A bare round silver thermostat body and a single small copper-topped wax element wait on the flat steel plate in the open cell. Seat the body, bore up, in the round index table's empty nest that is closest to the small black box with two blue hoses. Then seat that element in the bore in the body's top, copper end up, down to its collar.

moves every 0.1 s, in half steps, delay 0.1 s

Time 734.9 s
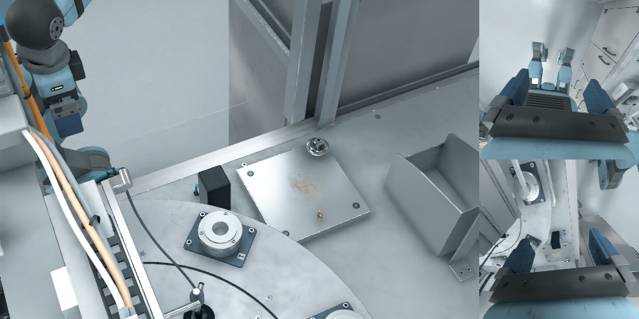C552 R427688422500600500457500590094e459640517 L429672582500600500543500410094e394662668

hold
R507512505499492501500
R516530509498480504500
R526544514498472504500
R530552516497468505500
R530552516497466505500
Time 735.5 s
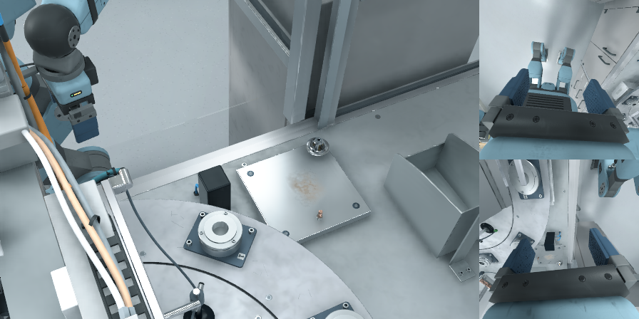C552 R431695424497600498443500582094e459643520 L429672582500600500543500410094e394662668

R533550516496466504500
R536550516496464504500
R536550516496464504500e492524534
R537548515496466504500e492524534
R539546513494466503500e493528531
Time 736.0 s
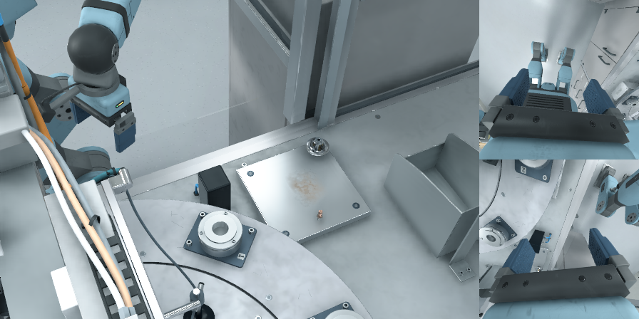C552 R442711429494599492417499556094e457652531 L429672582500600500543500410094e394662668

R540544512494466503500e493526528
R542542514494466503500
R545540514493464501500
R545536514493464501500
R546534512493466501500
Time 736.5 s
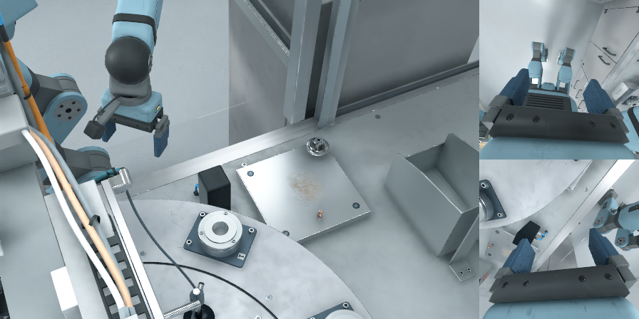C552 R452722432495599485404500529094e455659537 L429672582500600500543500410094e394662668

R549532513494466500500
R552530513494464500500
R553528511494464500500
R553524511494466500500
R553522511494466500500
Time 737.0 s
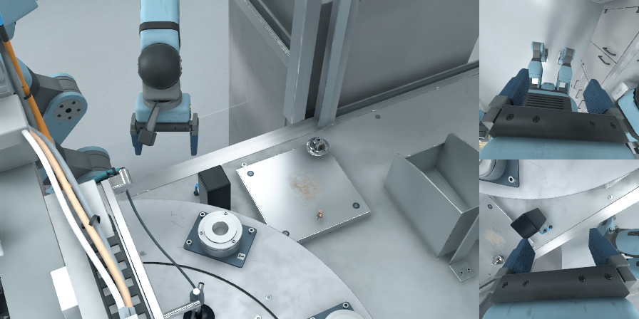C552 R468731436501598478400500492094e453667544 L429672582500600500543500410094e394662668

R553520514493466498500
R556518514495464497500e494506511
R556516514495464497500
R555514513495466497500
R554514516495466497500
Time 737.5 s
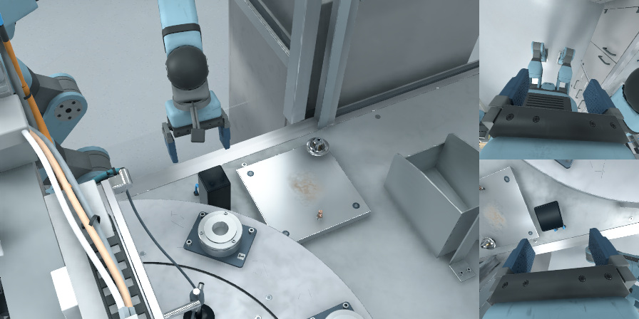C552 R482735440510596475407500462094e452670546 L429672582500600500543500410094e394662668

R556514517495464497500
R554512519495464497500
R553512517496466496500
R551512518496466496500
R551512518496466496500e503506497
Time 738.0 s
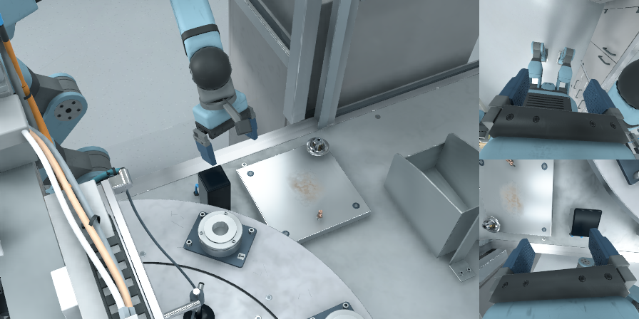C552 R498739445522594476427500431094e452674547 L429672582500600500543500410094e394662668

R553512520497464494500e504504496
R551514521497464494500e504506496
R550514523497466494500e503506497
R551514524497466494500
R550514523497464494500
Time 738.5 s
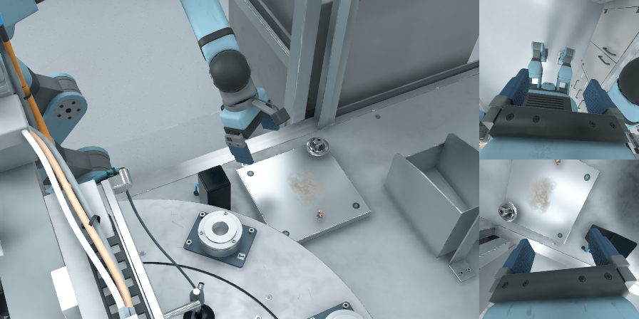C552 R512743451534592483454500411094e453676546 L429672582500600500543500410094e394662668

R547514522497464494500
R547516525497466494500
R547516525499466493500
R547516525500464494500
R544516525500464494500e512506484
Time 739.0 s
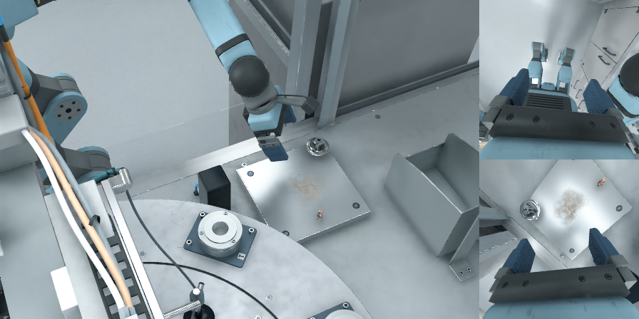C552 R524747457542590493483500401094e455679544 L429672582500600500543500410094e394662668

R544516525500466494500
R544516525500466494500
R542518526500464494500
R541518528502464493500
R541518528502466493500
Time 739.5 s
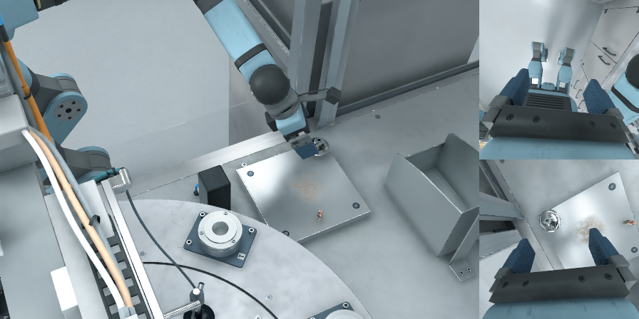C552 R537752465547588510521500402094e459684538 L429672582500600500543500410094e394662668

R541518528502466493500
R537518526502466496500
R533516524502470496500
R522510515502480496500
R508504506
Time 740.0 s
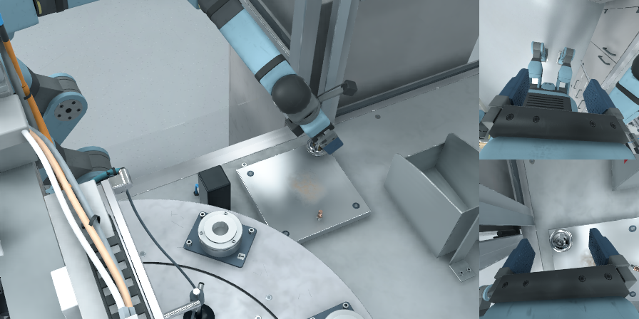C552 R546756472546586524546500411094e462688533 L429672582500600500543500410094e394662668

hold
R500500500500500500500
R500500500500500500478
R501508501498504504500
R503518503497508508500
R503532503495508510500e500512497
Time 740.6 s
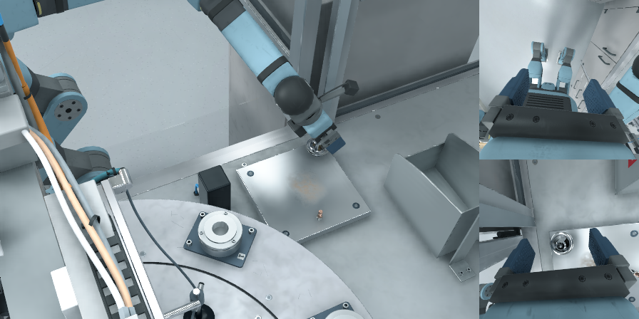C552 R547758472544587523546500411083e462689532 L429672582500600500543500410094e394662668

R501542501495506507500
R500540500
R499530499
R500514500
hold
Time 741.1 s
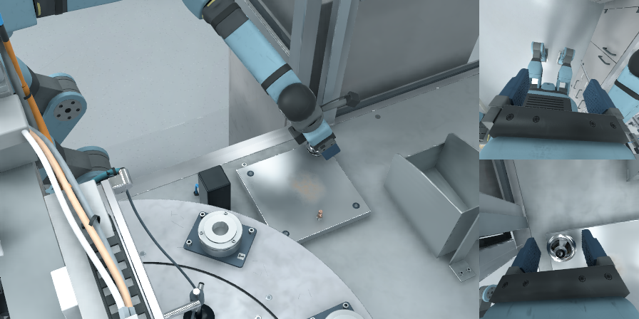C552 R547767472541589520543500410072e462693532 L429672582500600500543500410094e394661669

hold
hold
R500500500500500500460
R501500499500500500460
R501500499500500500460
R500500500500500500460
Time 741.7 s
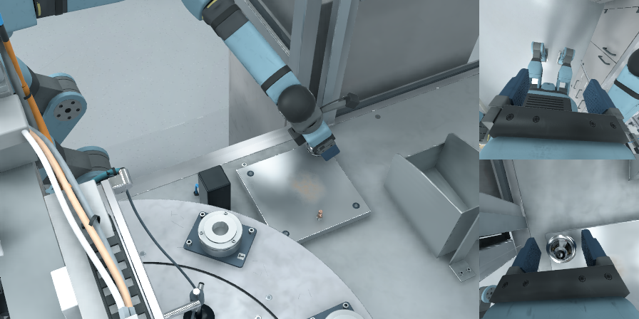C552 R547767472541589520543500410053e462694531 L429672582500600500543500410094e394661669

R500500500500500500490
R500500500500500500490
R500500500501502501490
hold
R500500500500500500500
hold
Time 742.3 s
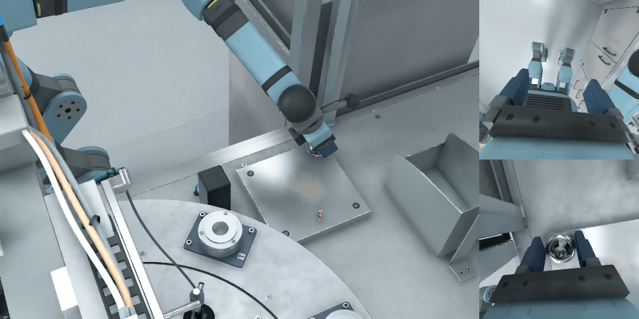C552 R547767472541589520542501409052e462694531 L429672582500600500543500410094e394661669

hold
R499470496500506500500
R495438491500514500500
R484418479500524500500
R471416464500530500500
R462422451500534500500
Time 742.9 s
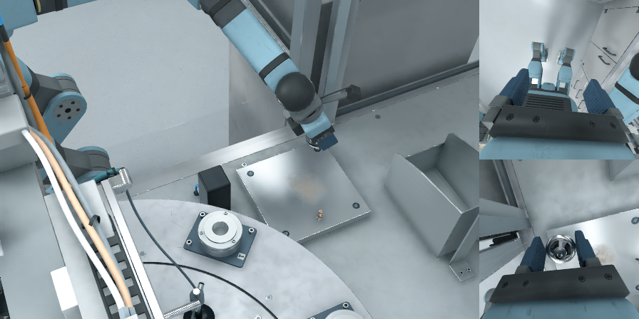C552 R546756470543589515533500405052e461687534 L429672582500600500543500410094e394661669

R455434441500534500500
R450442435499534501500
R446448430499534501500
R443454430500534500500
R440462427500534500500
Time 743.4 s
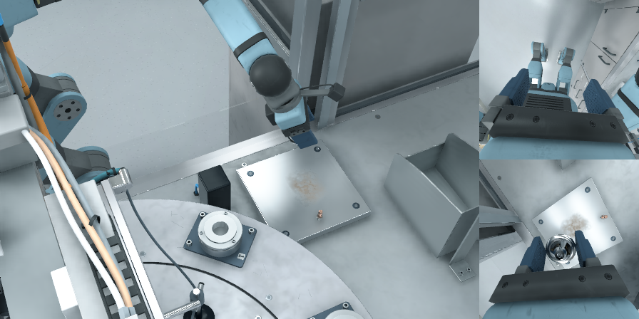C552 R531736452546589499498500400042e460676536 L429672582500600500543500410094e394661669

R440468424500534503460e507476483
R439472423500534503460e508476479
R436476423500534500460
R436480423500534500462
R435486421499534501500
